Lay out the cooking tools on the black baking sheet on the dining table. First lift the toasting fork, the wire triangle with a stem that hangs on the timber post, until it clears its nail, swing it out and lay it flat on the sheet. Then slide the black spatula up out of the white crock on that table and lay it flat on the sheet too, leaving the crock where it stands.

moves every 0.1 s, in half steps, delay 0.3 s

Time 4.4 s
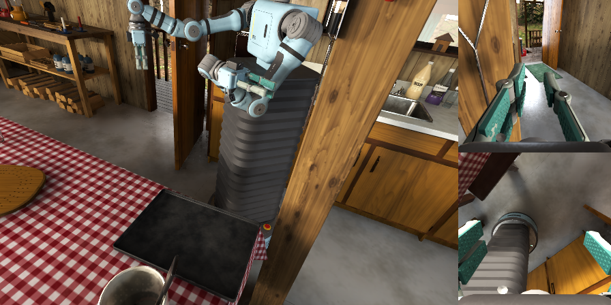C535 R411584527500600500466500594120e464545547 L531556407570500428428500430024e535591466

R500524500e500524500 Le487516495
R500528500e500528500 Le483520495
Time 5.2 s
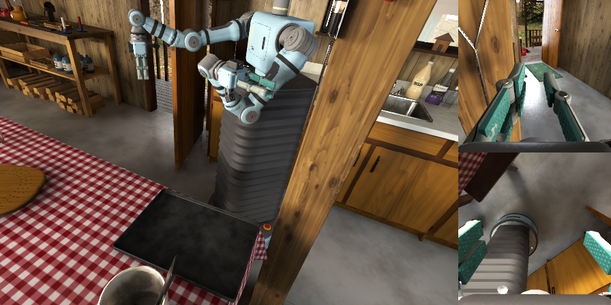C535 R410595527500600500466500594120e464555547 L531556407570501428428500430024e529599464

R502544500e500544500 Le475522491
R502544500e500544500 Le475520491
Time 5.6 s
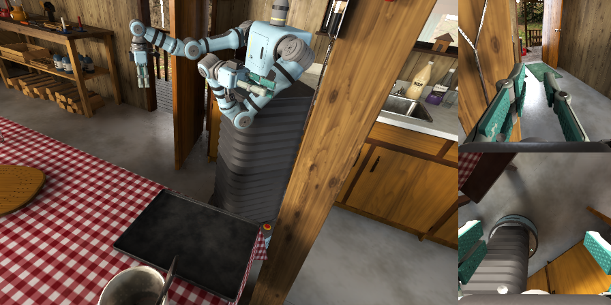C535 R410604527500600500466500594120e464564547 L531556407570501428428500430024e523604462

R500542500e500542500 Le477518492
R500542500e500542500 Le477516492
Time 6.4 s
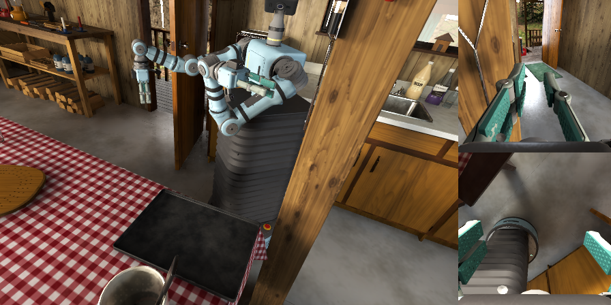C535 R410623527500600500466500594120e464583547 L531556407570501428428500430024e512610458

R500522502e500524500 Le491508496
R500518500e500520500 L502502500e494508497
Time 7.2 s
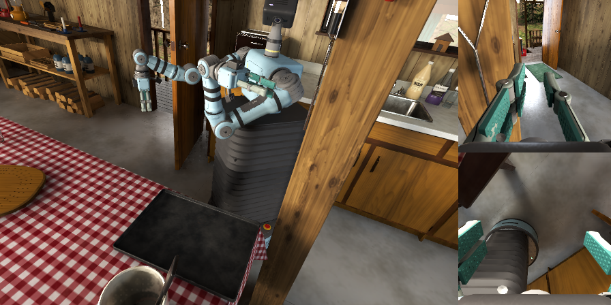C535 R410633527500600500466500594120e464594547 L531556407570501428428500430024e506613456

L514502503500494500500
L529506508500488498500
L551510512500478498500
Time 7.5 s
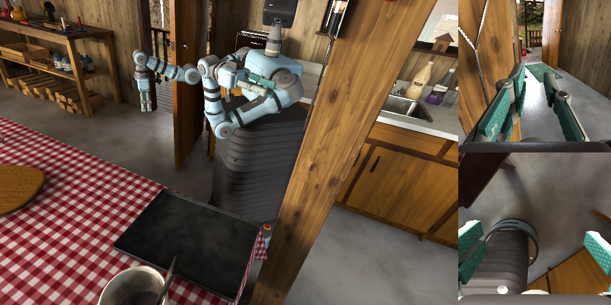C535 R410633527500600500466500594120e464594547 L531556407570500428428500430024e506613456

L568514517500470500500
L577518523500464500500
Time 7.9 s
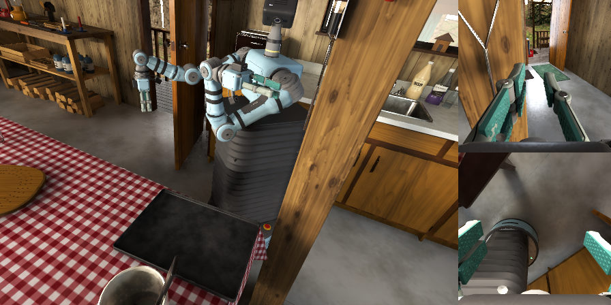C535 R410633527500600500466500594120e464594547 L537557409576500435435501424024e508615452

L561510514500478502500
L542506504500486502500
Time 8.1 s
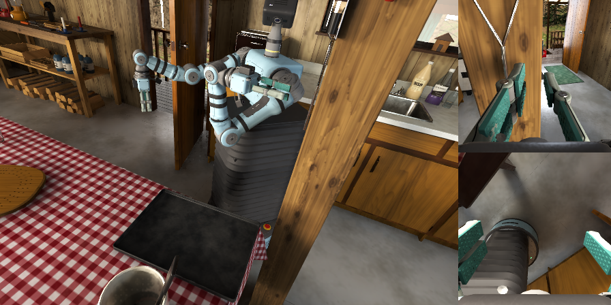C535 R410633527500600500466500594120e464594547 L545559411583499445445501417024e512617446

L527502499
L513500498
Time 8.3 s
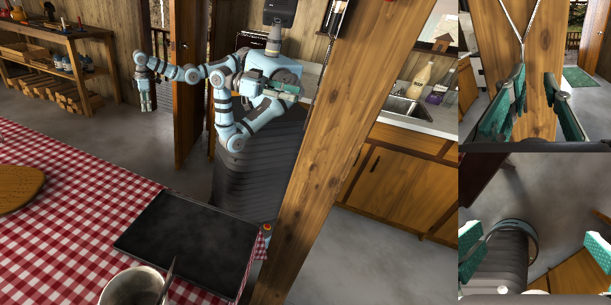C535 R410633527500600500466500594120e464594547 L553560413589499455455500411024e517619440

hold
hold
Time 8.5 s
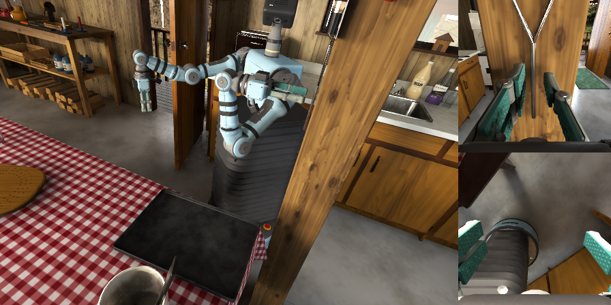C535 R411633527500600500466500594120e464594547 L558561414591499459459500409024e521619434

hold
L505500497
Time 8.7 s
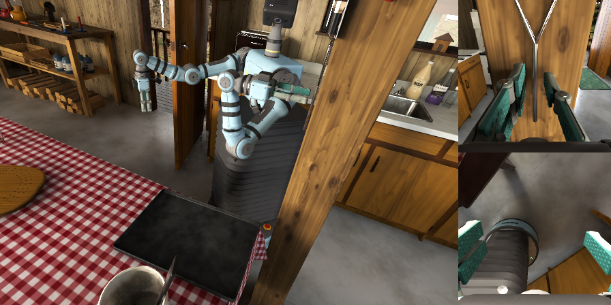C535 R411633527500600500466500594120e464594547 L560561413592500460460500408024e523619432

L509500496
L511500496
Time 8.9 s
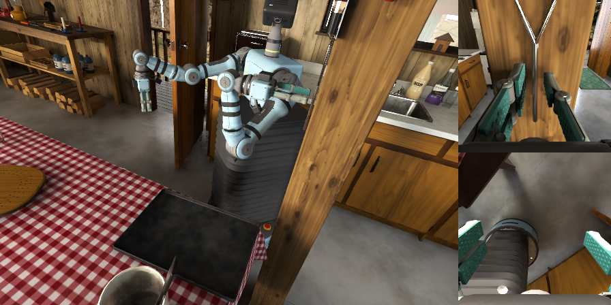C535 R410633527500600500466500594120e464594547 L560561413592500460460500408024e523619432

L511500496
L511500496500502500500
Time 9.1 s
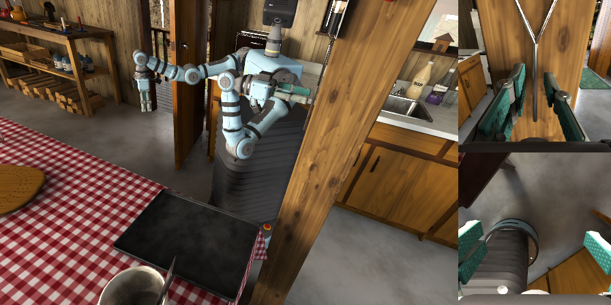C535 R410633527500600500466500594120e464594547 L560561413592500460460500408024e524619431

L509500496
L509500496
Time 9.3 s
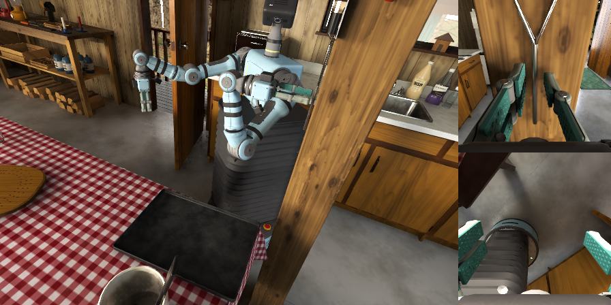C535 R410633527500600500466500594120e464594547 L561561413592500460460500408024e525619430

L509500496
L511500494
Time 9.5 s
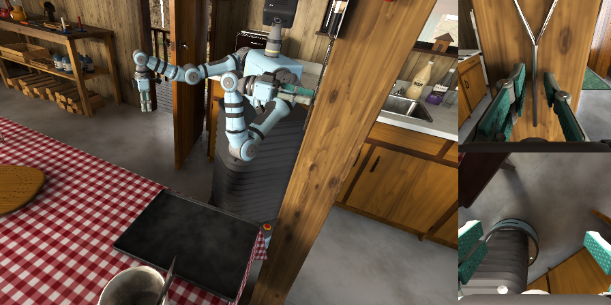C535 R410633527500600500466500594120e464594547 L562561412591500460460500409024e526619429

L511500496
L511500496
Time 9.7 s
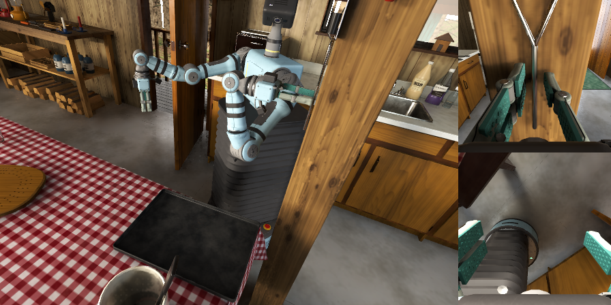C535 R410633527500600500466500594120e464594547 L563561412591500459459500409024e527618427

L500500500
hold
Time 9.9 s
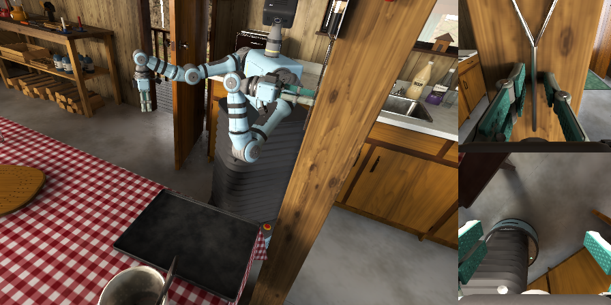C535 R410633527500600500466500594120e464594547 L565561411591500459459500409024e530618425

hold
hold
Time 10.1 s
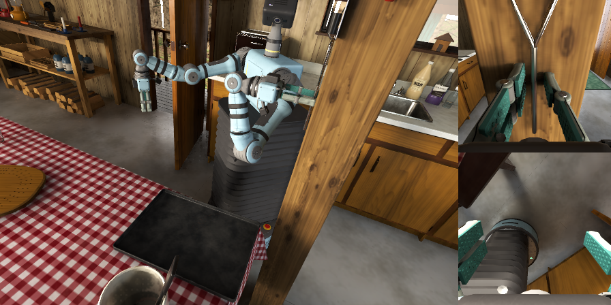C535 R410633527500600500466500594120e464594547 L565561411591500459459500409024e530618424

hold
hold
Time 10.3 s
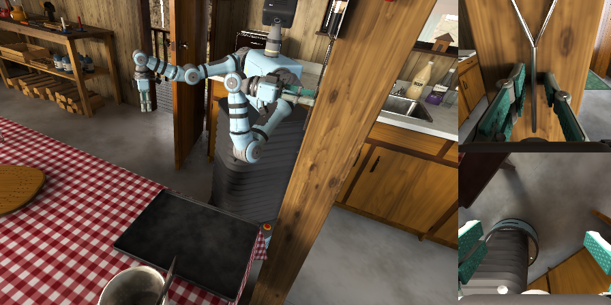C535 R410633527500600500466500594120e464594547 L565561411591500459459500409024e529618425

L502500500500500500490
hold
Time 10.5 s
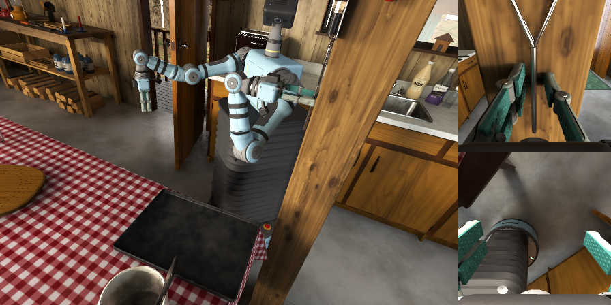C535 R411633527500600500466500594120e464594547 L565561411591500459459500409024e529618425

L500500502
hold
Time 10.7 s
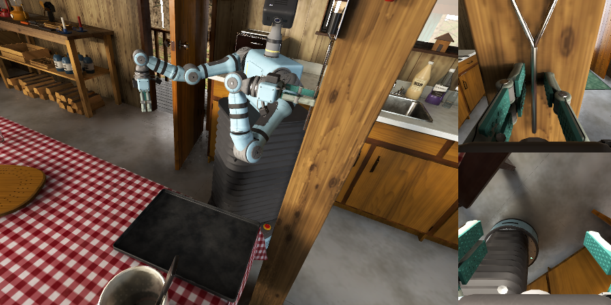C535 R410633527500600500466500594120e464594547 L565561411591500459459500409024e530618425

L500500500500500500486
hold
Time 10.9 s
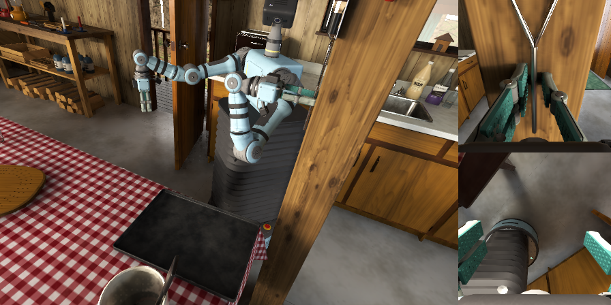C535 R410633527500600500466500594120e464594547 L565561411591500459459500409014e530618425

hold
hold
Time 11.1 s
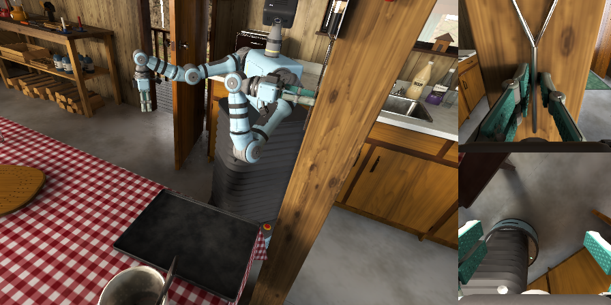C535 R411633527500600500466500594120e464594547 L565561411591500459459500409014e529618425

hold
hold
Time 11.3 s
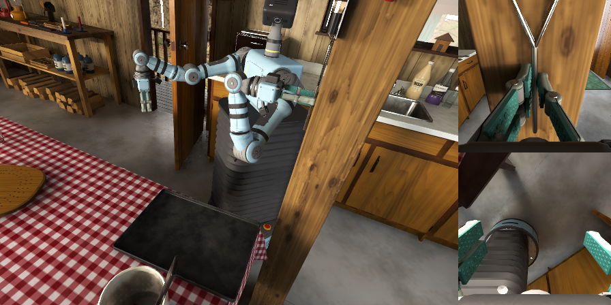C535 R410633527500600500466500594120e464594547 L565561411591500459459500409007e529618425

L500494502
L498486502
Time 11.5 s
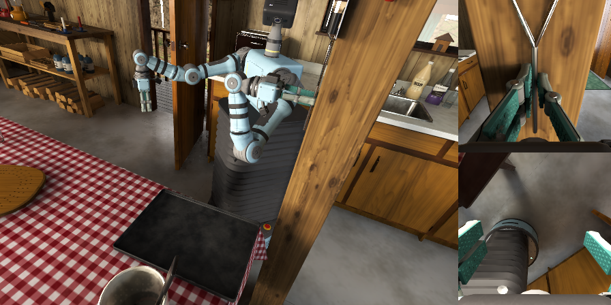C535 R410633527500600500466500594120e464594547 L565561411591500459459500409006e529618425

L493476503
L489470506
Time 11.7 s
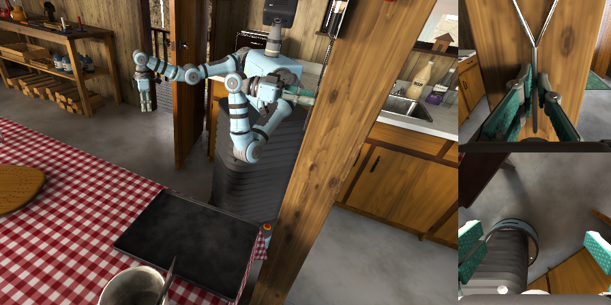C535 R410633527500600500466500594120e464594547 L565561411591500459459500409006e529618425

L473476513
L459484514
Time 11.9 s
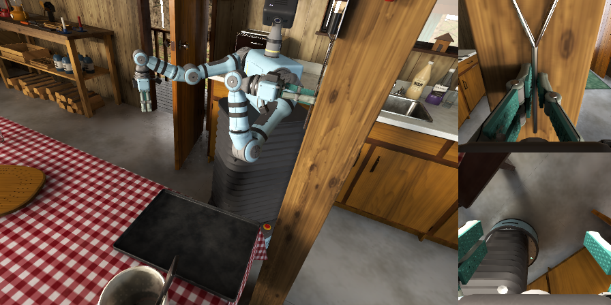C535 R411633527500600500466500594120e464594547 L565560411591500459459500409006e528617425

L447490502496506499500
L441492480492514498500
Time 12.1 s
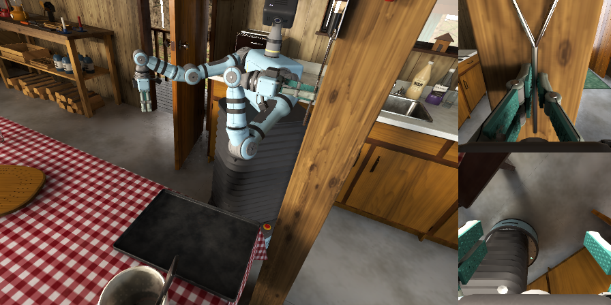C535 R411633527500600500466500594120e464594547 L563557411591501459459500409006e524614426

L440496452488524498500
L438500429488532500500
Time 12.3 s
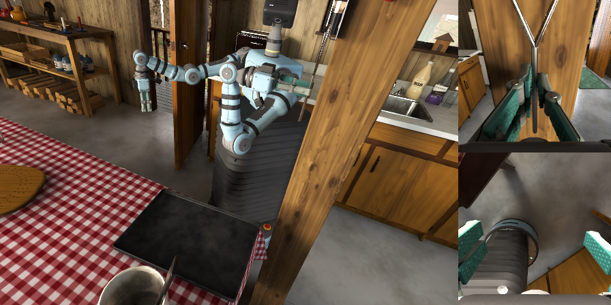C535 R411633527500600500466500594120e464594547 L559555413591501459459500409006e518613432

L434506418489538504500
L428510417491540506500
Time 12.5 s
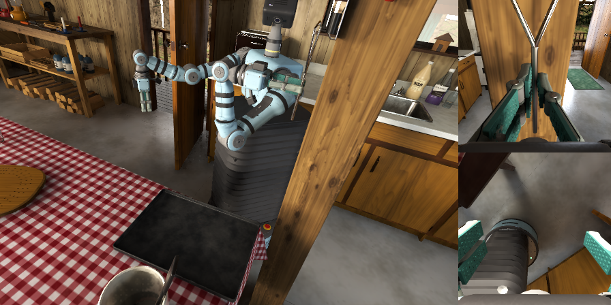C535 R410633527500600500466500594120e464594547 L552554411589499455455497411006e514613436

L425518423492540509500
L424526428496540509500
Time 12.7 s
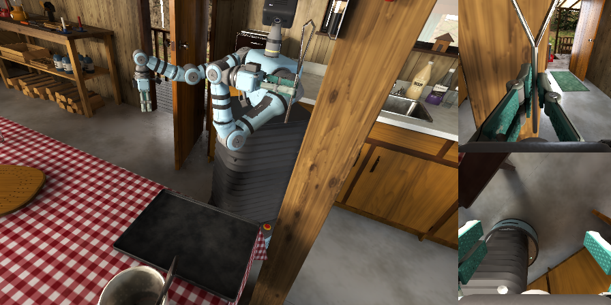C535 R410633527500600500466500594120e464594547 L546554404585496447447493416006e515613436

L423534432500538512500
L421542432503538515500
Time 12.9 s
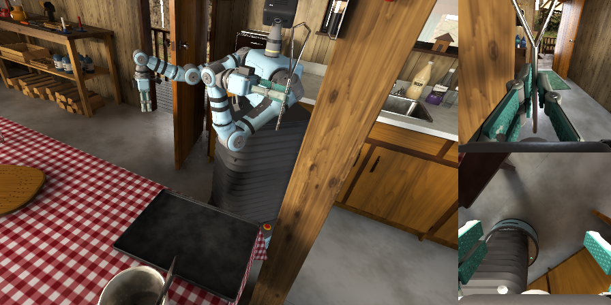C535 R411633527500600500466500594120e464594547 L538555395577496436436489424006e515613435

L423552436507536518500
L425560443510534520500
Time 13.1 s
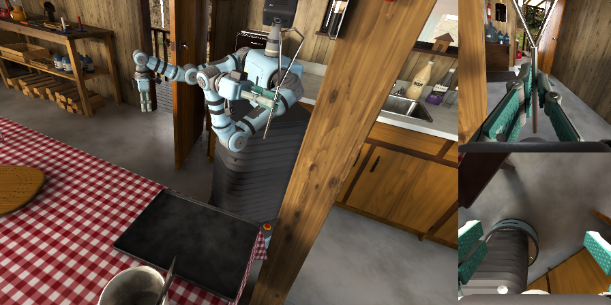C535 R410633527500600500466500594120e464594547 L530558387568497427427485433006e516614435

L426566451514532521500
L429572456516528521500
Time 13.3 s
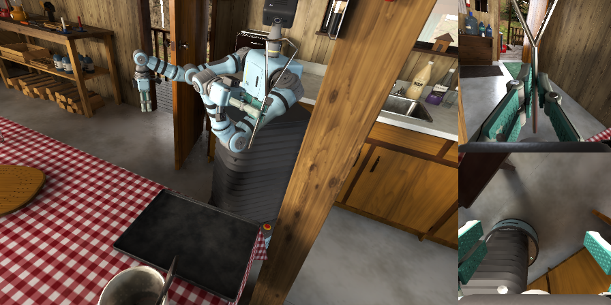C535 R410633527500600500466500594120e464594547 L519563377556502417419480445006e517614433

L434576463520524524500
L435584469524522525500
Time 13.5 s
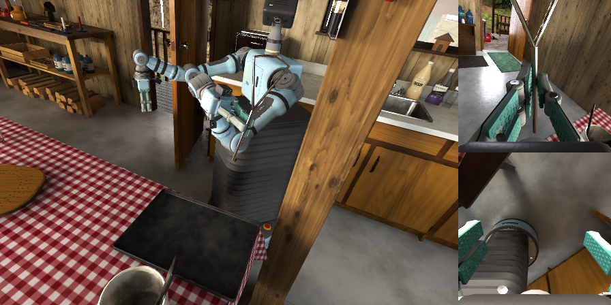C535 R410633527500600500466500594120e464594547 L513568373549507413416477451006e518614433

L441586477526520525500
L446590484528516526500
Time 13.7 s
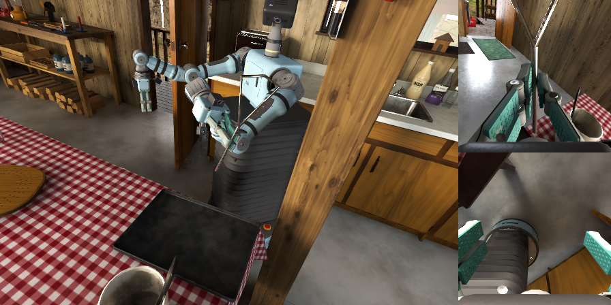C535 R410633527500600500466500594120e464594547 L504578367537518409413471459006e519614432

L453590491530512526500
L458588496530510524500
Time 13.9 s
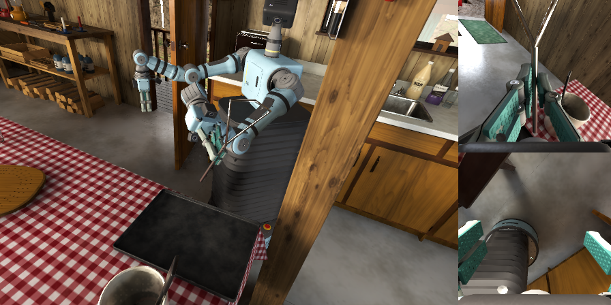C535 R410633527500600500466500594120e464594547 L499585364531526409413468462006e519614432

L465586503530506522500
L470586508532502522500
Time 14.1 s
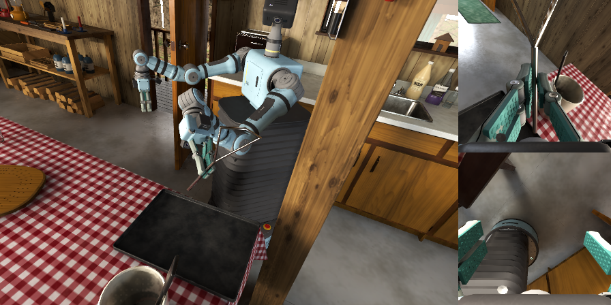C535 R410633527500600500466500594120e464594547 L493594362523537410415463463006e520614431

L475584514532498522500
L478580518533496521500
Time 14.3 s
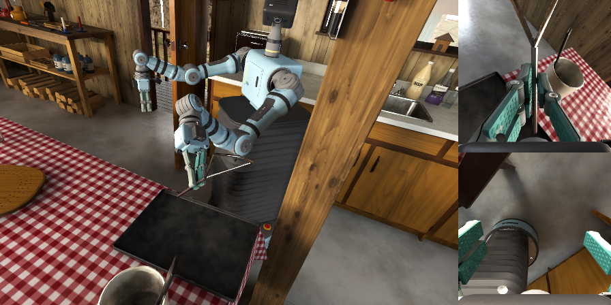C535 R410633527500600500466500594120e464594547 L487606361516551415418459460006e521615429

L481576523535494519500
L485572528533492519500
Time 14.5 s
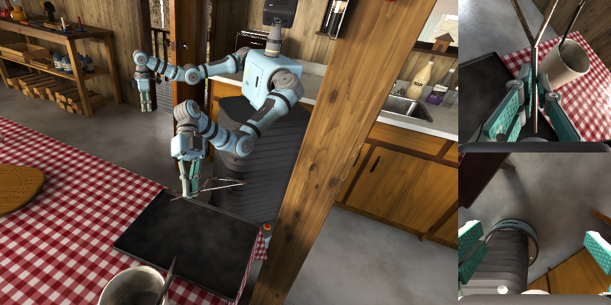C535 R410633527500600500466500594120e464594547 L485613362512559420420458457006e521615429

L488570530533490517500
L492568533534488515500
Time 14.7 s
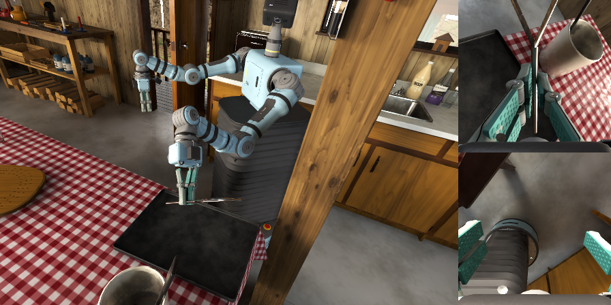C535 R410633527500600500466500594120e464594547 L482622364509568428424457450006e522615428

L496562534534486513500
L497556536534486513500
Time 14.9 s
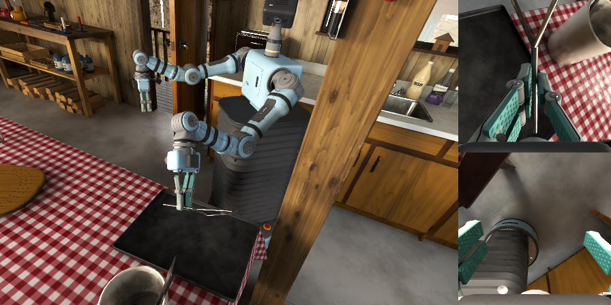C535 R410633527500600500466500594120e464594547 L480630366506577437429459443006e523615428

L499554538534484513500
L500552541533482510500
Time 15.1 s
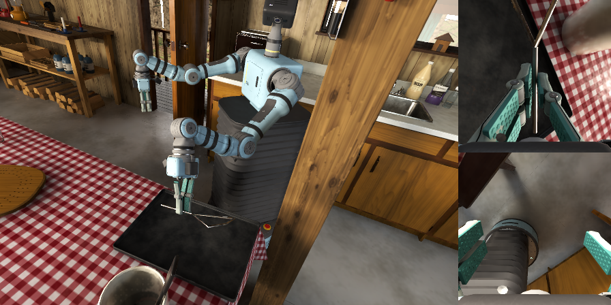C535 R410633527500600500466500594120e464594547 L479638370505585447434463435006e524615427

L502546541533480508500
L504542544533480506500
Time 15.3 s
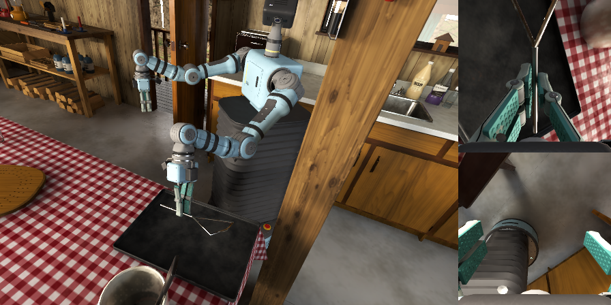C535 R410633527500600500466500594120e464594547 L478644373503591458439468427006e524615426

L504536544532480504500
L504534542530480504500
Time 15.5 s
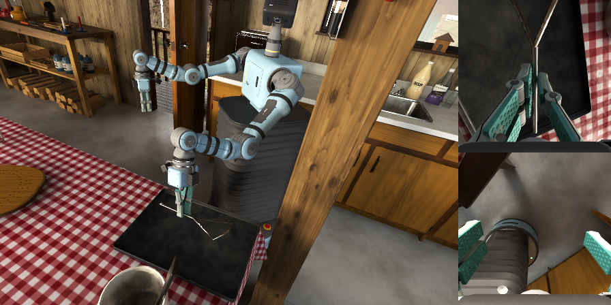C535 R410633527500600500466500594120e464594547 L478649378502595469446475420006e525615426

L504538533526484505500
L504542523518488503500
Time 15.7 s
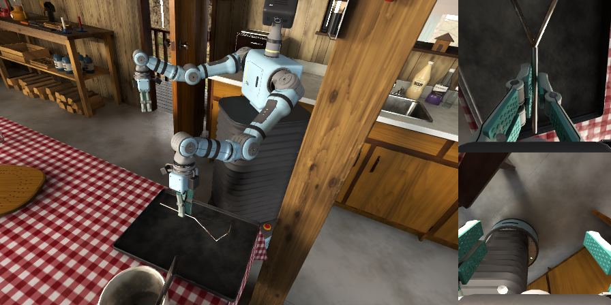C535 R410633527500600500466500594120e464594547 L478654382501598481453484413006e526615425

L504536513510494500500
L503526507
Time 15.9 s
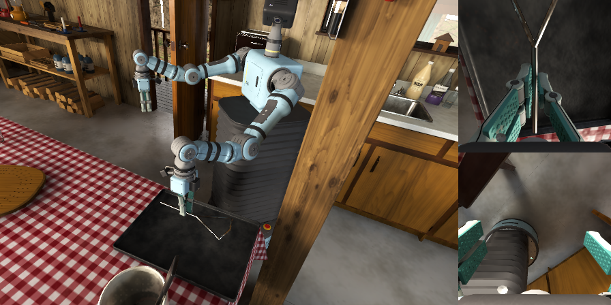C535 R410633527500600500466500594120e464594547 L479658387501600492460493409006e526615424

L502512502
hold
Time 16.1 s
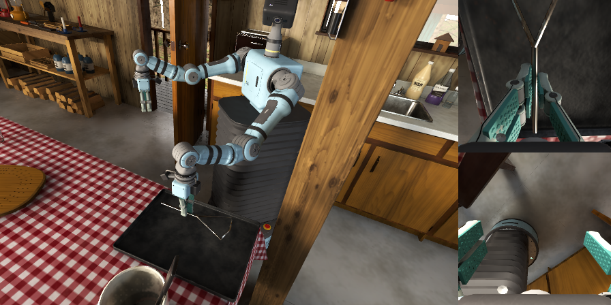C535 R410633527500600500466500594120e464594547 L479663389500600499464499407006e527616424

hold
L500500500
